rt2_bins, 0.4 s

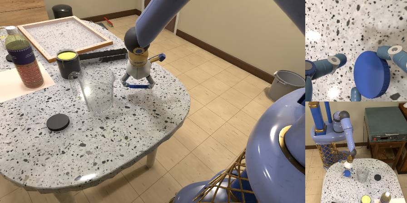R 112 -563 72, -33 -32 -89, 64 62 -46, 64, tips 0 -25 146, 39 20 147, -45 26 146. Camera 508 -92 530, -53 -51 -68, -75 66 9

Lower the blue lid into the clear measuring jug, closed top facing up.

0 134 142 124 166 88 109 145 128 128 128 128 128 128 128 128 128
